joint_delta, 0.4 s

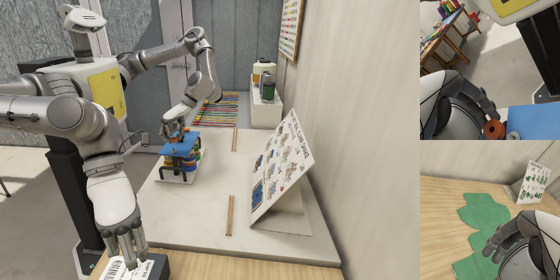R joints 116 111 -121 106 -112 69 -105, 494 -601 215, -1 0 -100, 57 -82 -1, 40, tips 14 23 134, 26 79 135, 7 78 135, -11 44 71. L joints 108 29 -107 94 -24 57 81, 425 -102 187, -1 0 -100, 87 50 -1, 21, tips 15 -31 134, 26 -69 135, 6 -68 135, -11 -47 60. Torso joints 702. Base. Camera 685 -865 583, -13 88 -46, 99 14 -2

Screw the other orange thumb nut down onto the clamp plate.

R501502501501499501500501t500500500i500500500r500500499 L501500500501500500501485t499485496i498510497m500506497r500500500 B499500499
